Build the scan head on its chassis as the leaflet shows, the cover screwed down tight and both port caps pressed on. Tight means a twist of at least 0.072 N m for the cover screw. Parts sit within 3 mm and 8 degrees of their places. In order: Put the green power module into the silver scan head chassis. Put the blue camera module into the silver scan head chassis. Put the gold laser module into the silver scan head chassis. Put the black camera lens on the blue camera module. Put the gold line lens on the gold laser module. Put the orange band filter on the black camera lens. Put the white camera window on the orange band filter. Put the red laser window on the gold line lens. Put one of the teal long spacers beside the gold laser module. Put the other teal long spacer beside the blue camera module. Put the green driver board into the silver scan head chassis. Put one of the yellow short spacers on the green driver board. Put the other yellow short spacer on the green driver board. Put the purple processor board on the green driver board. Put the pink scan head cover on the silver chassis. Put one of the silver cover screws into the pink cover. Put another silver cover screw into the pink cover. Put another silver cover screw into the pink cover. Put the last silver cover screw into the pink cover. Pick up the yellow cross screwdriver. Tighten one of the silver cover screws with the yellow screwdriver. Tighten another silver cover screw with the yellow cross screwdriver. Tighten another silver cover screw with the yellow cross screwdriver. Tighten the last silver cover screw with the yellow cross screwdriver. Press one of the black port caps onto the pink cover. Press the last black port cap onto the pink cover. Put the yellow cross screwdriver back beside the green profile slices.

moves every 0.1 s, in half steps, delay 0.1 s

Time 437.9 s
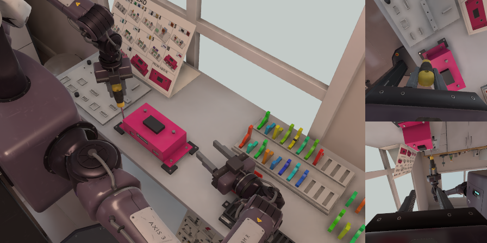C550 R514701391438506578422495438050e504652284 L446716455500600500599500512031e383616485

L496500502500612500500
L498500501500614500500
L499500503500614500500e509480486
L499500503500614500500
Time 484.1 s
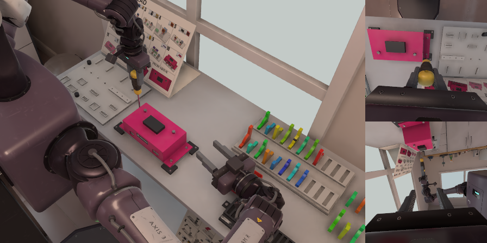C550 R514701391438506578422495438050e504652284 L460715470500600500430500571031e391624487

L495502496502590499500e505484493
L494502497500610500500
L495502498500614500500e505478488
L495502498500614500500
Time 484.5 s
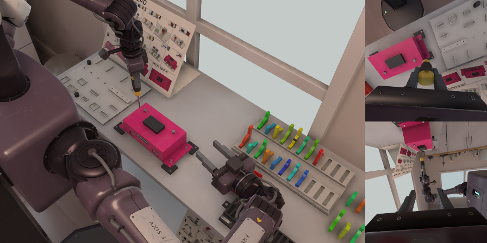C550 R514701391438506578422496438050e505652284 L459716469500600500479500598031e391622486

L493502499500614500500
L493502499500614500500e507478487
L494502501500614500500
L494502501501614502500
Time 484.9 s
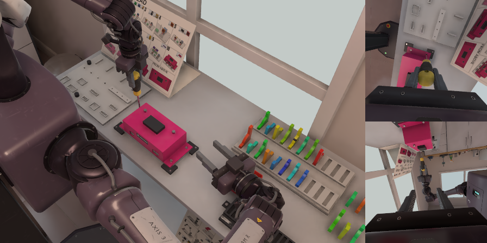C550 R514701391438506578422496438050e504652284 L459716469501600500561500579031e391617484

L494502501503614501500
L495502503502614499500e504494495
L496502505500612500500
L497502504500614500500e505506502
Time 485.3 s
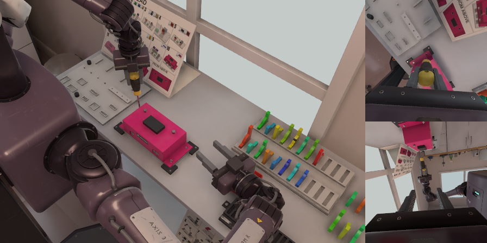C550 R514701391438506578422496438050e505652284 L458716469501600500600499505031e391613482

L497502504502614499500
L497502504502614499500e504506503
L499502503502614499500
L499502503502614499500e505506502
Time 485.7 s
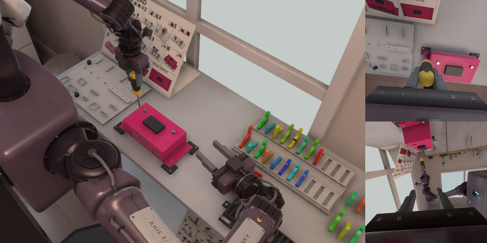C550 R514701391438506578422496438050e505652284 L458716470500600500568500427031e391613482

L499502503502614499500
L501502502502612499500e504506503
L501502502502614499500
L500502500499614498500e504504500
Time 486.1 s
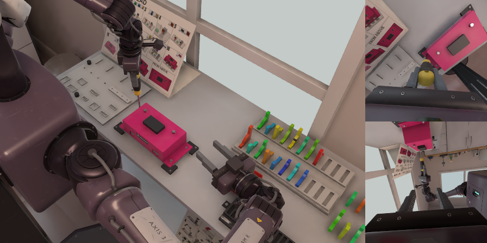C550 R514701391438506578422496438050e505652284 L459716470500600500489500401031e392613482

L500500500499604498500
L497494499501560497500e500500500
L496486500501506497500
L496486500499448498500
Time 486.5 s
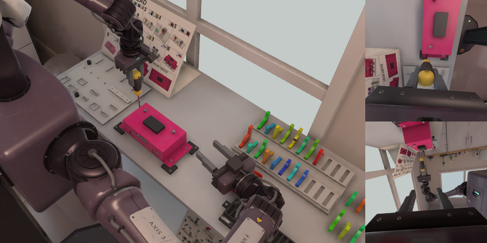C550 R515701391438506578422496438050e504652284 L459716470500600500428500431031e392613481

L495492498498406501500
L495498498500390500500
L495500498500390500500
L495500498500390500500e502518508
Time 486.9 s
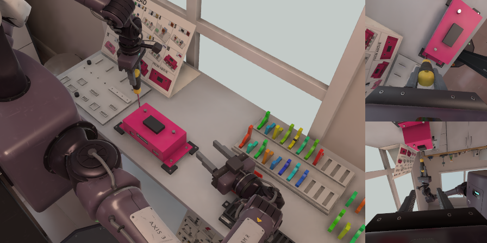C550 R514701391438506578422496438050e504652284 L459714470500600500478500402031e390616484

L495500498500388500500e503504501
L495498496500388500500
L497498495500388500500
L496500497500386500500
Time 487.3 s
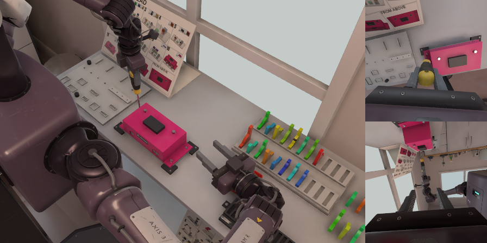C550 R514701391438506578422496438050e504652284 L458714469500600500559500419031e390619485

L497500499499386498500e503514505
L499500498499388498500e505494497
L499498498500388500500
L498498496500388500500e507498496
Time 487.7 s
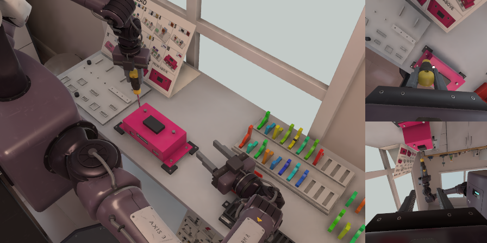C550 R514701391438506578422495438050e504652284 L459715469500600500600500492031e390622486

L499500498500388500500e507496496
L500498500500386500500
L500498500499386498500e506500499
L498500501499388498500e505496497
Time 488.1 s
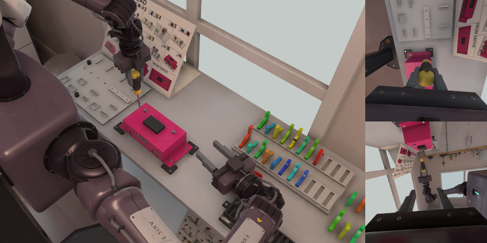C550 R514701391438506578422496438050e504652284 L459714469500600500572500570031e391622486

L498498501500388500500e504500500
L498500501498386501500e505498497
L498500501499388498500
L498498501500388500500e501514506
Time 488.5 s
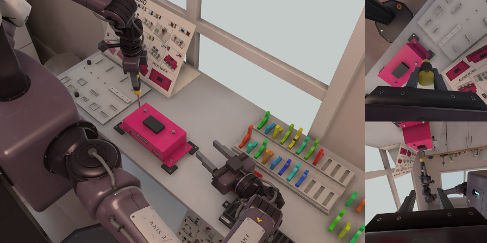C550 R514701391438506578422495438050e504652284 L460715469500600500494500600031e391622486

L496498502500396500500
L496498502500436500500
L497500499499476498500
hold
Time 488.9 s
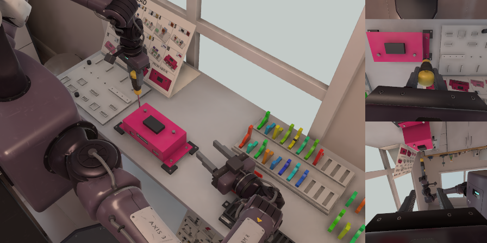C550 R514701391438506578422496438050e504652284 L460715469500600500431500572031e391625487

hold
L496504500
L496510500499508503500
L496508500499546503500e511490494
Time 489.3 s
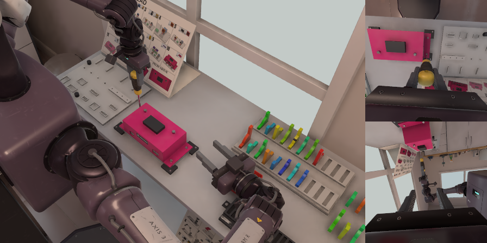C550 R514701391438506578422496438050e504652284 L460715469501600500429500571031e390625488

L495502498500586500500e507484492
L494500497500604500500
L494500497500606500500e508482489
L494500497500608500500
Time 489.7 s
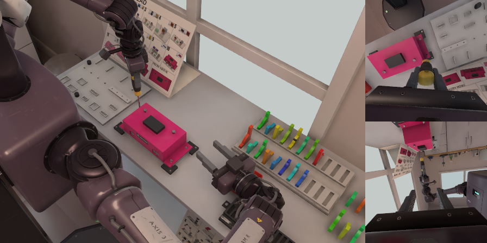C550 R514701391438506578422495438050e504652284 L460716469500600500476500597031e391623487

L492500498501606502500
L493500499499606503500e510478488
L494500501499606503500
L494500501499608503500
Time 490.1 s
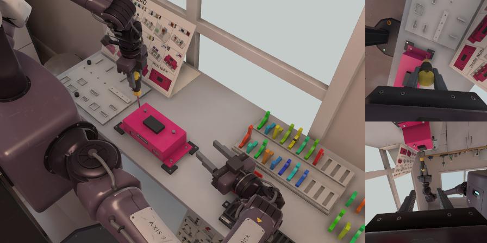C550 R514701391438506578422496438050e504652284 L459716469500600500554500584031e391618484

L494500501500608500500e509478486
L494500501500606500500
L494502501501606502500e508494494
L495502503501606502500
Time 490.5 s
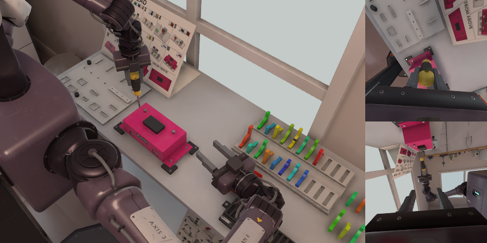C550 R514701391438506578422496438050e505652284 L459716469500600500598500518031e391613482

L496502505501606502500e506502499
L496502505500606500500
L496500505500606500500e505506502
L496500502500608500500e508508502
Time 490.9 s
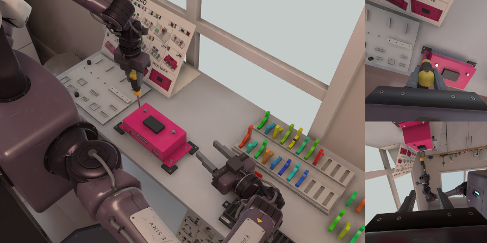C550 R515701391438506578422496438050e504652284 L458716470500600500581500441031e391613481

L499500503501608502500
L498500501500606500500e509504500
L498500501500600500500
L498500501500564500500
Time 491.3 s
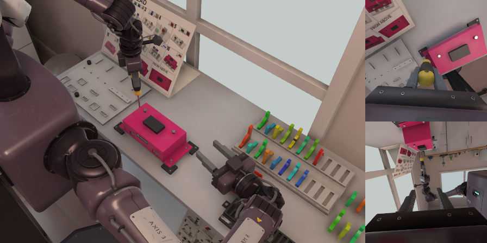C550 R514701391438506578422496438050e504652284 L459716470500600500514500401031e392613482

hold
hold
hold
L496500500500498500500
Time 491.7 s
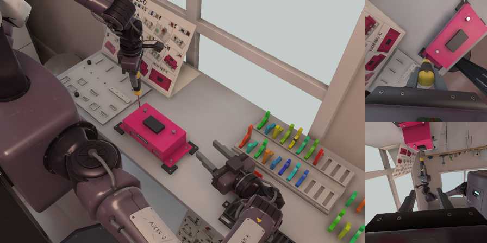C550 R514701391438506578422496438050e504652284 L459716470500600500486500401031e392613481

L496500500500494500500
L496500500500494500500
hold
hold
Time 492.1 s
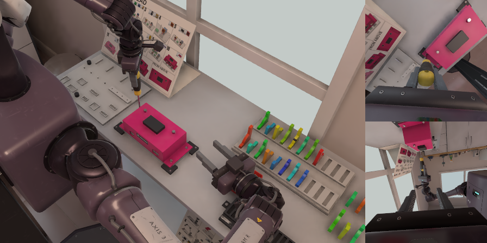C550 R514701391438506578422496438050e504652284 L459716470500600500490500401031e392613481

L497488499
L497472499
L497452499
L497440499
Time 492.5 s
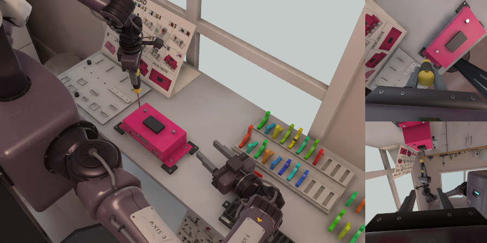C550 R515701391438506578422495438050e504652284 L459712470500600500490500401031e391612481

L498434496500498500500
L501436493500490500500
L513448473500466500500
L524464451500438500500
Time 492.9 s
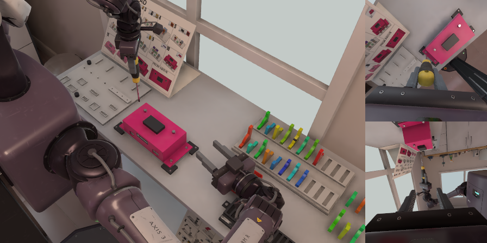C550 R514701391438506578422496438050e504652284 L460699469500600500497500400031e388607478

L533482435501416502500e547500486
L539494425500404500500e558508485
L541498419500398500500e563516487
L538498418500396500500e565508477
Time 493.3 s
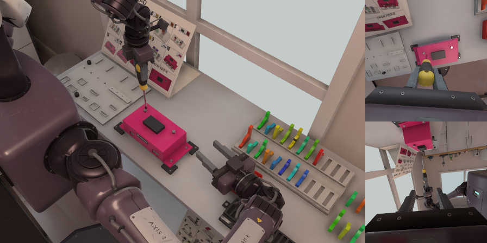C550 R515701391438506578422495438050e504652284 L468695454499600500558500418031e397606475

L539498420502396499500e564500466
L541500419502396499500e561492456
L540500418499396498500e560496452
L541500419499396498500e558498451
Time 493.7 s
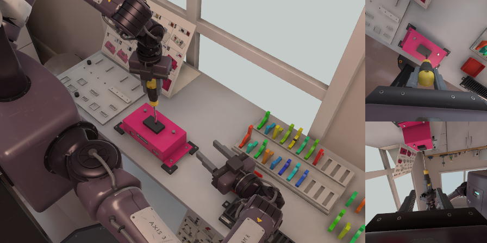C550 R514701391438506578422496438050e504652284 L477695436499600500599501484031e410607468

L539508420500396500500e564516455
L537520424500400500500e562518451
L529540439499420498500e554524460
L520554460499444498500e544536476
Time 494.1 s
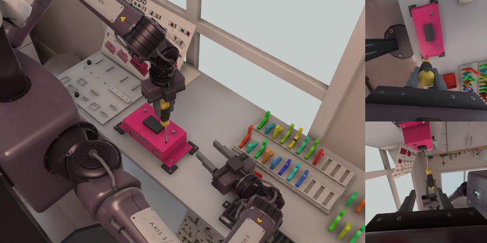C550 R515701391438506578422495438050e504652284 L487699419499600500583501555031e423609458

L506560481500470500500
L499556494
L496540500
L496522502
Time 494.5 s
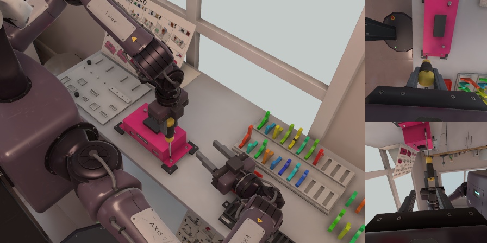C550 R514701391438506578422495438050e504652284 L489712415499600500571501570031e430616455

hold
L496500497
hold
hold
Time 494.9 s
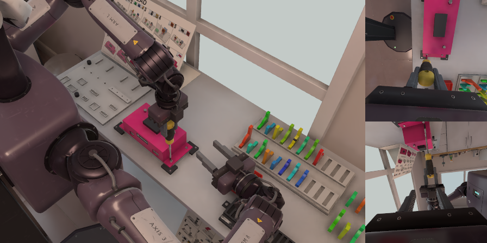C550 R514701391438506578422496438050e504652284 L489714415499600500571501570031e431618455

L497498504499500498500
hold
L497498504
hold
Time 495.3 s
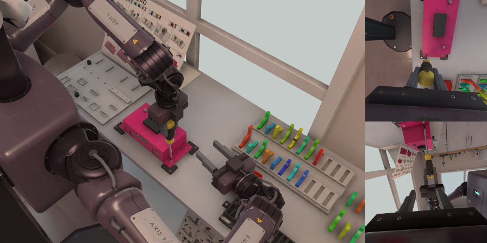C550 R514701391438506578422495438050e504652284 L489714415500600500571500570031e431618456

L497498499
hold
hold
L497500499501498497500
